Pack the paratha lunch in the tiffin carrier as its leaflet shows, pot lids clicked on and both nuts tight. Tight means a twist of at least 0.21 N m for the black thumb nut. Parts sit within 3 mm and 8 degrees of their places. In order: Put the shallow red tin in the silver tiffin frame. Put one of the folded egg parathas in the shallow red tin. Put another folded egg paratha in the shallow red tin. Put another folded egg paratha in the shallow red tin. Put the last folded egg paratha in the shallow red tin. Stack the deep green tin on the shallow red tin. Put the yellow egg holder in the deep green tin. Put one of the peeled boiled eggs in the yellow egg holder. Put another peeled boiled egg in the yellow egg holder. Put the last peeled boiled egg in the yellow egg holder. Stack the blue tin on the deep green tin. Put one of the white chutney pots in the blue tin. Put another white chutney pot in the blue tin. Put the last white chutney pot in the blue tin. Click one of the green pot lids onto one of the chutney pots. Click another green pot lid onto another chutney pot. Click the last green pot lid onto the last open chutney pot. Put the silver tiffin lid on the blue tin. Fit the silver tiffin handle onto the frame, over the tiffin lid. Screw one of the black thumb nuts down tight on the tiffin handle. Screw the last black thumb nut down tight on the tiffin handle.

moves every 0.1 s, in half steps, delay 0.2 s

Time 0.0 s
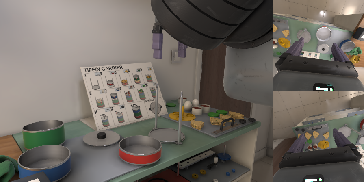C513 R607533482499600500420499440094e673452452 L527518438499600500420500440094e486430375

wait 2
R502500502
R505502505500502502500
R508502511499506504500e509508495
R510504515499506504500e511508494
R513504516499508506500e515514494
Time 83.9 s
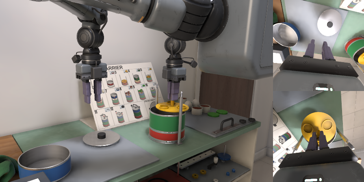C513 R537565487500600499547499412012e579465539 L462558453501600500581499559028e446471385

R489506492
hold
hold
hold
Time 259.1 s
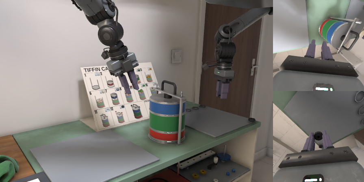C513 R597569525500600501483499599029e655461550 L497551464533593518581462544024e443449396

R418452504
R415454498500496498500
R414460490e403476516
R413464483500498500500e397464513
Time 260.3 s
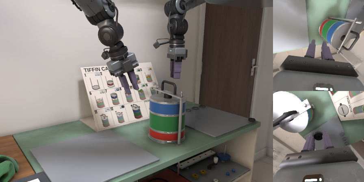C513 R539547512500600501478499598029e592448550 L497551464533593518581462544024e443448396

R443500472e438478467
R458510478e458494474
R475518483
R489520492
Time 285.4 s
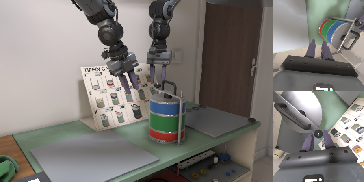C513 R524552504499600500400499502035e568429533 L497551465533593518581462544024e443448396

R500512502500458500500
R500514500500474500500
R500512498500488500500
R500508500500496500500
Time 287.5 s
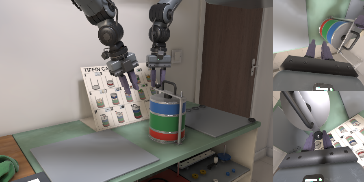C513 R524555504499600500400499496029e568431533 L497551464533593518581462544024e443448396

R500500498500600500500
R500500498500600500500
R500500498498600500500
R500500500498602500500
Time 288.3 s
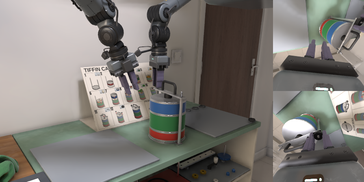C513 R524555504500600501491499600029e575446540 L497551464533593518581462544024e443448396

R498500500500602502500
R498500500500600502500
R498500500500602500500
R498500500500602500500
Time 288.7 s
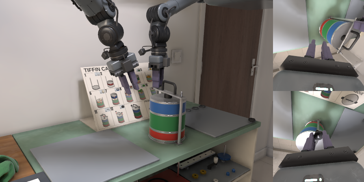C513 R524555504500600500564499577029e578453541 L497551464533593518581462544024e443449396

R498500502500602502500e510520502
R498500502500600500500e502500500
R500500502500600500500e502500500
R500500502500602502500e500496502
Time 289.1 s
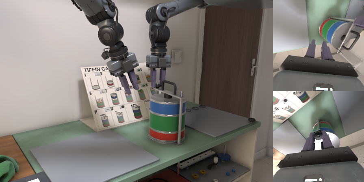C513 R524555504501600500600499510029e579457541 L497551464533593518581462544024e443448396

R500500502500602500500e502502502
R500500502500600500500e500500500
R500500502500602500500e500500500
R500500502500602500500e498496500
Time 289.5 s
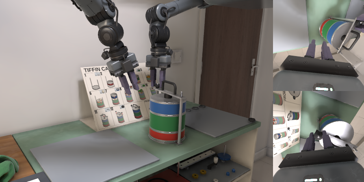C513 R524555504500600499577500437029e580457541 L497551464533593518581462544024e443448396

R500500502500600500500e500500500
R500500502500600500500e502504500
R500500500500594500500e500498500
R500500500500582500500e502502500
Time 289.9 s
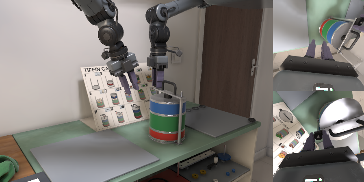C513 R524555504500600500511500401029e580457541 L497551464533593518581462544024e443448396

R500500500500564500500e504510501
R500500500500544500500
R500500500500524500500
hold
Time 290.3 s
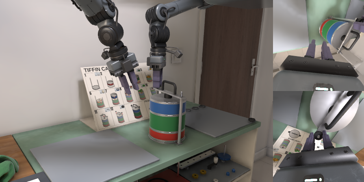C513 R524555504499600500461500408029e580459542 L497551464533593518581462544024e443449396

R500500500500502500500
hold
hold
R500500500500500500514
R500500500500500500507
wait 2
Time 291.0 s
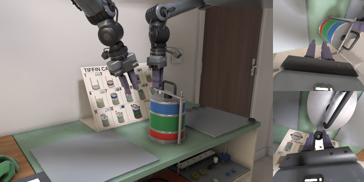C513 R524555504499600500458500409029e580459541 L497551464533593518581462544024e443449396

hold
hold
R500496500500498500500
R500490500500494500500
R500486500500486500500
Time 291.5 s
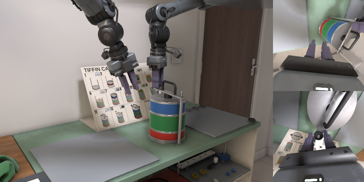C513 R524555504499600500458500409036e580459542 L497551464533593518581462544024e443449396

R500486500500474500500
R500488500500456500500
R500494500500440500500
R500498500500424500500e492476499
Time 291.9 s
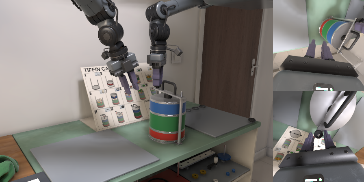C513 R524553504499600500473500404036e580456542 L497551464533593518581462544024e443449396

R500500500500410500500e490470498
R500500500500404500500e487470496
R500500498500402500500e489472496
R502498498500402500500e489472496
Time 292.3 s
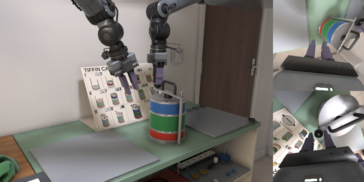C513 R524552504500600499534500406036e578450542 L497551464533593518581462544024e443448396

R500498500500402500500e489472496
R500502500500400500500e487472492
R500500500500402500500e489468492
R498498502500402500500e487468492
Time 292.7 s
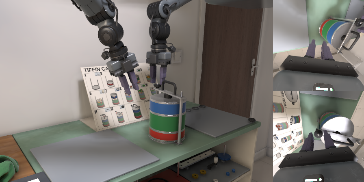C513 R524552504500600499589500455036e575444540 L497551464533593518581462544024e443448396

R502502500500400500500e486470490
R500498498500402500500
R498498500500402500500
R500502500500402500500
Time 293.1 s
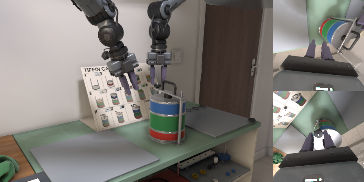C513 R524552504500600500595500530036e572437538 L497551464533593518581462544024e443448396

R500500500500402500500e486468484
R500498500500402500500e483464478
R500498500500400500500e492482489
R500500500500402500500e497494496
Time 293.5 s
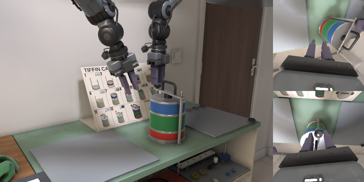C513 R524552504501600500549499587036e568430534 L497551464533593518581462544024e443448396

R500500500500402500500e500500502
R500500500500400500500e503502504
R502502500500402500500e500500500
R502502500500402500500e502502502
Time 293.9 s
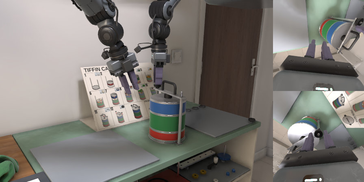C513 R524552504500600501475499597036e568429534 L497551464533593518581462544024e443448396

R498500500500400500500e500498500
R500500500500402500500e500500500
R500500500500402500500e500500500
R502500500500406500500e500502500
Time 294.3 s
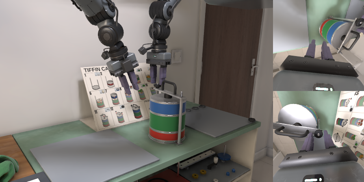C513 R524552504499600501415499552036e568429533 L497551464533593518581462544024e443448396

R500498500500416500500e495492495
R500504500500434500500
R500510500500450500500
R498514500500468500500
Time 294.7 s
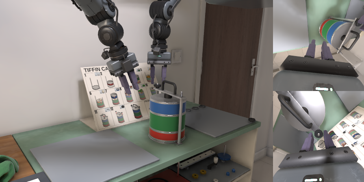C513 R524552504499600500401499488036e567428532 L497551465533593518581462544024e443448396

R498514502500482500500
R500510500500492500500
hold
R500502500500500500500
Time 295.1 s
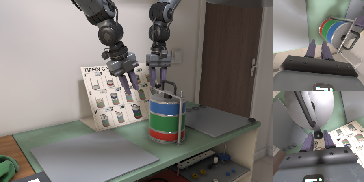C513 R524555504499600500406499466036e566429531 L497551464533593518581462544024e443448396

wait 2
R500500498500500500464
hold
R500500500
hold
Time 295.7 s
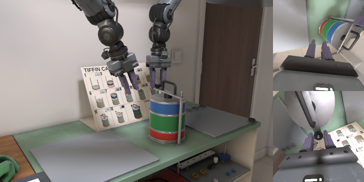C513 R524555503499600500406499466036e566429531 L497551464533593518581462544024e443448396

hold
hold
R500500500500508500500
R500500500500522500500
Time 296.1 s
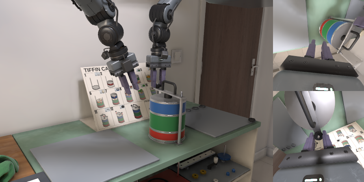C513 R524555503499600500406499466028e566429531 L497551464533593518581462544024e443448396

R498500500500542500500
R498500500500562500500
R498500500500578500500
R498500500500592500500
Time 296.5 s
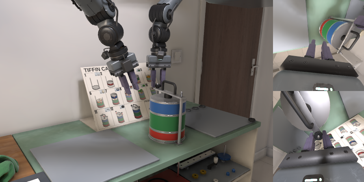C513 R524555504499600500400499496028e567432533 L497551464533593518581462544024e443448396

R500500500500598500500
R500500500500600500500
R500500500498602500500
R500500500498602502500
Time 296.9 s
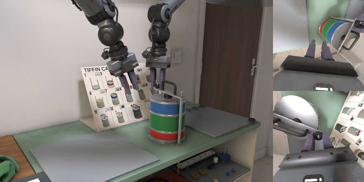C513 R524555504500600501424499564028e571439537 L497551464533593518581462544024e443448396

R500498500500602500500e516528512
R500498500500600500500e513524508
R500498500500600500500e513526508
R500500500500602500500e513528506
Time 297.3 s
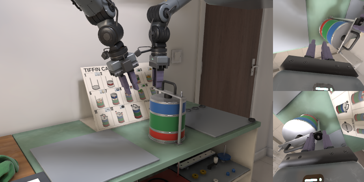C513 R524555504500600501491499600028e575446540 L497551464533593518581462544024e443448396

R500498498500602500500
R500498498498600500500
R500498498498600500500
R498498498500602500500
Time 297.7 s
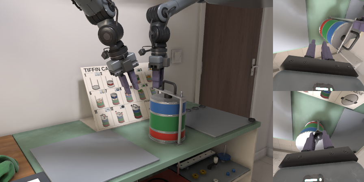C513 R524556504500600501564499577028e578453541 L497551464533593518581462544024e443448396

R498498498500602500500e508522501
R498500498498600500500e500502500
R498500498498600500500e500498500
R498500498500602502500e498496500
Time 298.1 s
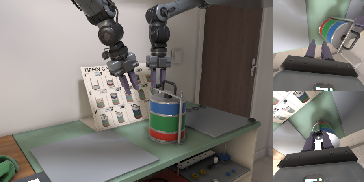C513 R524556504501600500600499509028e580457541 L497551464533593518581462544024e443448396

R498500498500602502500e502502502
R498500498500600500500e500500500
R498498498500602500500e500500500
R498498498500602502500e498496500
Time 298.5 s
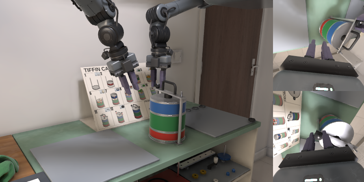C513 R525556504500600500578500437028e580457541 L497551464533593518581462544024e443448396

R498498498500600502500e500498500
R496498499500600500500e502502500
R496498501500594500500e500498500
R496498499500582502500e502502502
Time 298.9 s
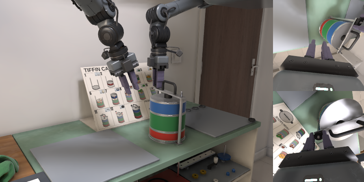C513 R525556504500600500511500401028e580457541 L497551464533593518581462544024e443448396

R496498499500564502500e504508501
R496498499500544502500
R496500501500524502500
hold
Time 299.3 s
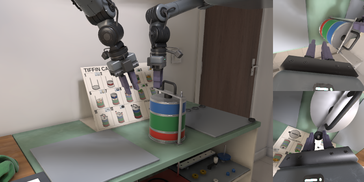C513 R525556504500600500462500408028e580459541 L497551464533593518581462544024e443448396

R496500501500502500500
hold
hold
R496500501500498502515
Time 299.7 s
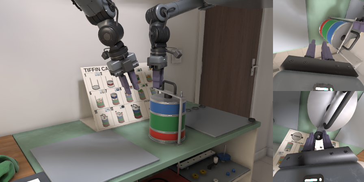C513 R525556504500600500457500410028e580459541 L497551464533593518581462544024e443448396

R496500501500498502507
hold
hold
R502500500500500500500
hold
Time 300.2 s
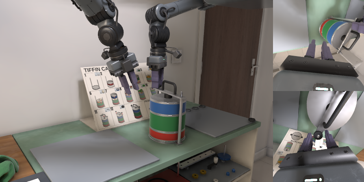C513 R524556504499600500458500409043e580459541 L497551464533593518581462544024e443448396

hold
hold
R500496500500498500500
R500490500500494500500
R500486500500484500500
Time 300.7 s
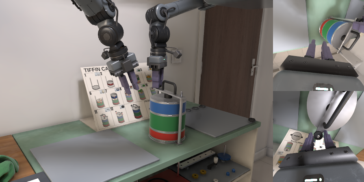C513 R524555504499600500458500409035e580459541 L497551464533593518581462544024e443448396

R502484502500474500500e499476504
R502488502500458500500e490458501
R500494502500440500500e486458498
R500500500500424500500e488468498
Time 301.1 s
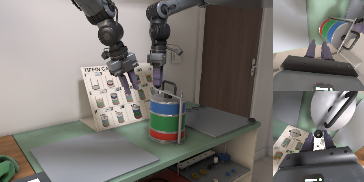C513 R525552504499600500478500402035e580453542 L497551464533593518581462544024e443448396

R502500498500410500500e492480497
R500498500500404500500e493486497
R498500500500402500500e491480495
R500502500500402500500e487478494
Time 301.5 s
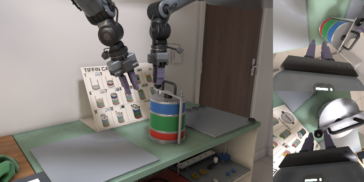C513 R524552504499600499542500409035e578448542 L497551464533593518581462544024e443448396

R500500498500402500500e487470492
R500500500500400500500
R498498500500400500500
R500500500502402500500
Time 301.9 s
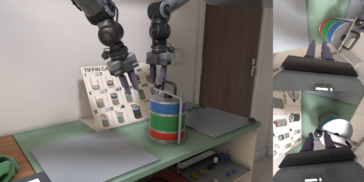C513 R524552504500600499593500464035e575442540 L497551464533593518581462544024e443448396

R502500498500402500500e484466486
R500500500500402500500e484464484
R500498500500402500500e486468486
R500498500500402500500e486468484
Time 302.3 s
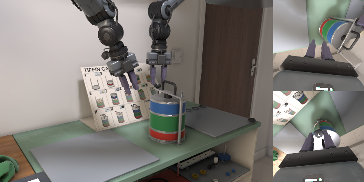C513 R524552504500600500592500538035e571435537 L497551464533593518581462544024e443448396

R500500500500402500500
R500502500500402500500e495490493
R500500500500402500500e502500502
R502498502500402500500e505504505
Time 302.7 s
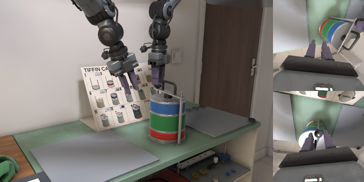C513 R524552504500600501540499592035e568430534 L497551464533593518581462544024e443448396

R500498502500400500500e500494500
R500502500500400500500e498498498
R500500498500402500500e497498496
R500500500500402500500e500500500
